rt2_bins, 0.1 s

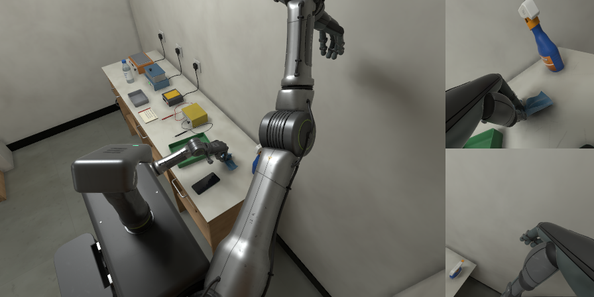R 698 122 1628, 0 0 -100, 100 0 0, 114, tips 18 -13 147, 25 124 148, 5 125 149, -15 125 145, -33 123 122. L 579 459 895, 19 1 -98, -98 -4 -19, 0, tips 18 -47 149, 19 -63 150, 8 -53 75, -12 -51 66, -26 -50 60. Camera 76 -340 2038, 35 57 -74, 83 -56 -3

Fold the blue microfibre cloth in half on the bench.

0 128 128 128 128 128 128 0 128 128 128 128 128 128 128 128 128 128 128 128 128 128 128 124 128 124 128 133 127 254 128 128 128 128 128 128 128 128 128 128 128 128 128 128 128
